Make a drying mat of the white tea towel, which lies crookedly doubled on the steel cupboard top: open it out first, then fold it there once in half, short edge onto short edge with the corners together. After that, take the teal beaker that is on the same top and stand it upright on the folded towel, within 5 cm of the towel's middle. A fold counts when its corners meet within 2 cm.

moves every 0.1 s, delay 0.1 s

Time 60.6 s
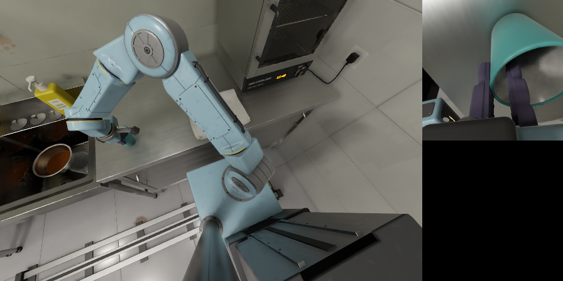C564 R406638314496599510464489593013e476543321

R500500501500500500487
hold
R500500500
hold
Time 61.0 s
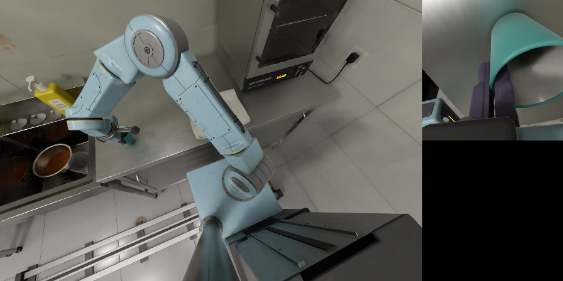C564 R406638314496599510465489593002e476543321

hold
hold
hold
hold
R507493502
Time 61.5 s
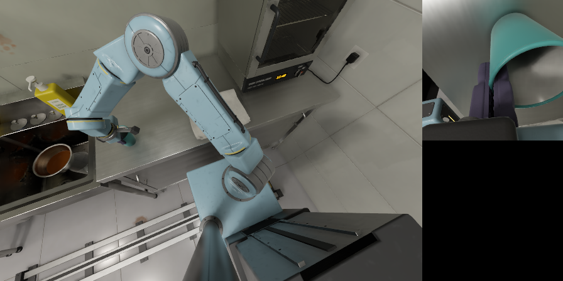C564 R406638314496599510464489593002e476543321

R514485506
R522480509
R528481512
R536487515
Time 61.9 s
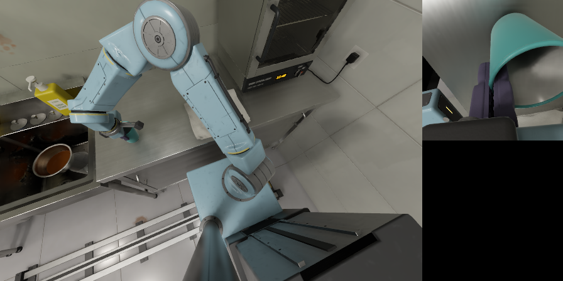C564 R415631318496599510464489593002e485536321

R541493517
R543498517
R545499518
R544500518e534487499
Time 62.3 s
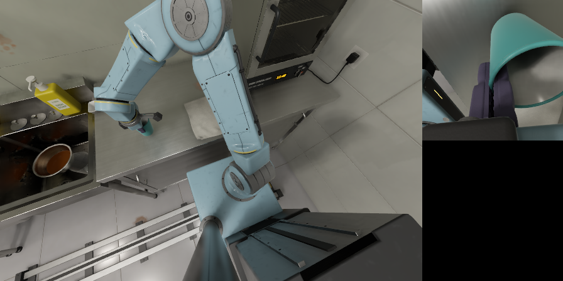C564 R435629327496599510464489593002e500529320

R544501518e533489499
R544501518
R545500518
R544500517
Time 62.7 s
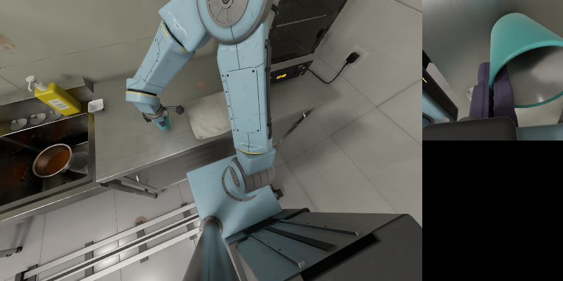C564 R452629334496599510464489593002e514524319

R543500517
R543501518
R544501518
R543500517
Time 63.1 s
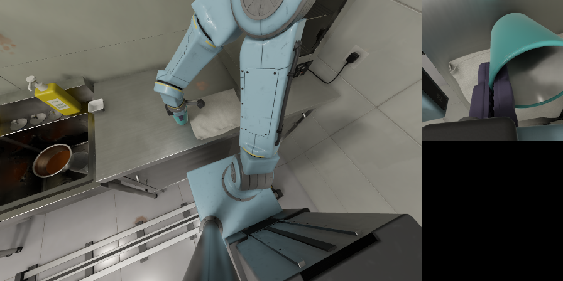C564 R471630342496599511464489593002e525520314

R544500517500500500500
R544501518
R542501518e523499496
R538502515
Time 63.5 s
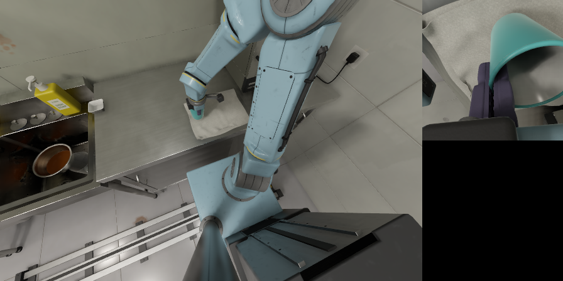C564 R490630350496599511464489593002e535518311

R534502514
R532503513500500500500
R531504513
R526504511
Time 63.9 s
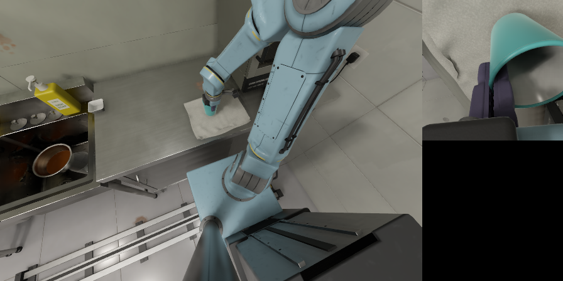C564 R505632356496599510464489593002e542519311

R521503509500500500500
R513502505
hold
hold
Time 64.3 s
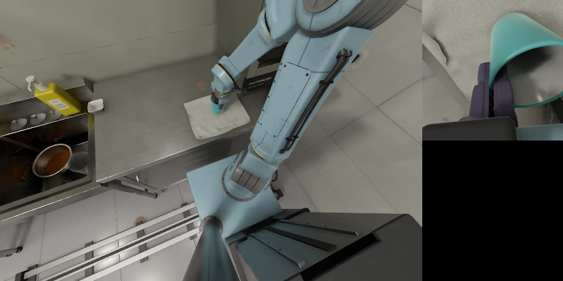C564 R511633359496599510464489593002e546519312

hold
R500504500
R500509500
R500511500
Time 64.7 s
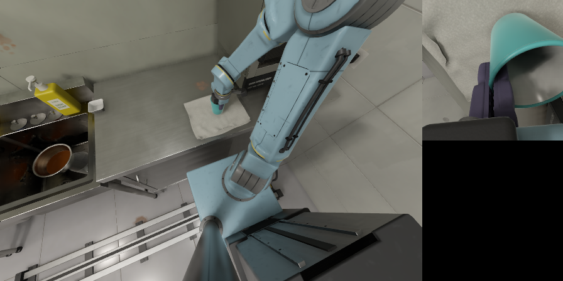C564 R511635359496599510464489593002e545520314

R500510500500500500510
R500505499500500500507
R501501498500500500518
R502500496
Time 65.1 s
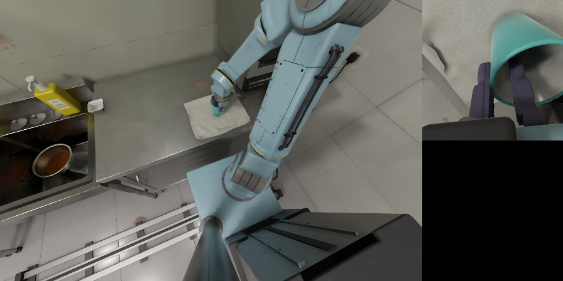C564 R511637358496599510464489593013e545521316

R502500495500500500513
R501500496
hold
R500500499
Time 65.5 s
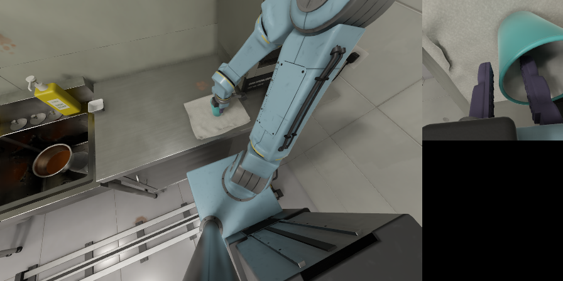C564 R512637357496599510464489593026e545520315

hold
hold
hold
R500489501
R500477501
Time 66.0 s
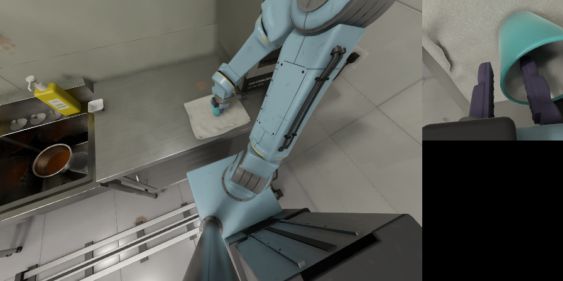C564 R512637357496599510464489593026e545520313

R500468500
R496463499500500500512
R482466496
R468471494500500500525
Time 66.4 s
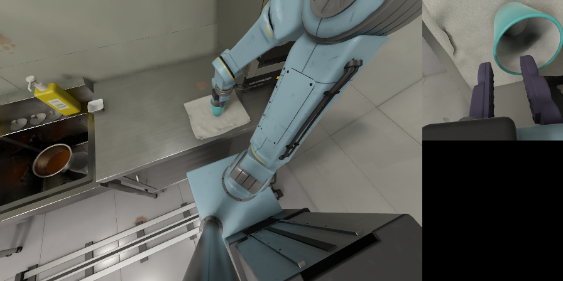C564 R510622356496599511464489593034e541515298

R459477492
R455481490500500500520
R456483491
R462485493500500500512
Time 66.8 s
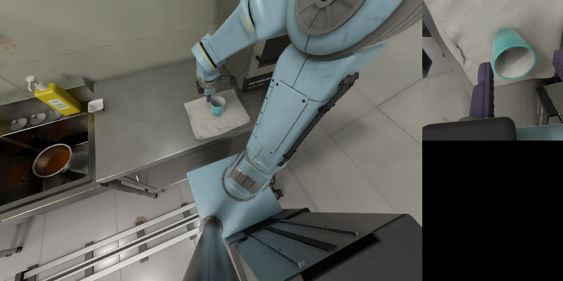C564 R490611352496599511464489593065e534514294

R470489494
R477492496
R488496498
hold
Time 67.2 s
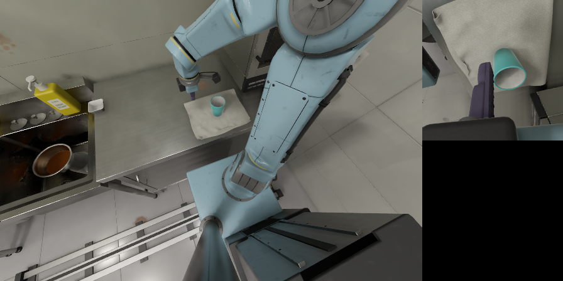C564 R480607350496599511464489593072e533515296

hold
hold
hold
hold
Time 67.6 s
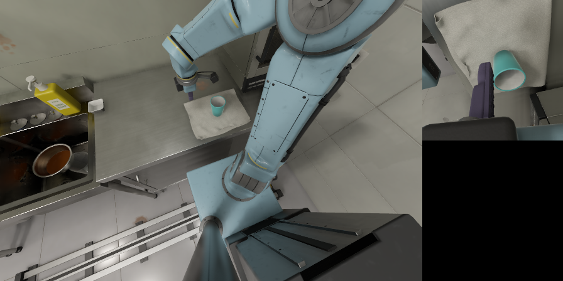C564 R480607350496599511464489593072e533515297

hold
hold
hold
hold
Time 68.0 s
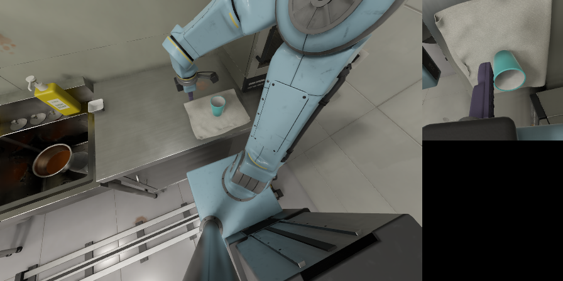C564 R480607350496599511464489593072e533515297

done
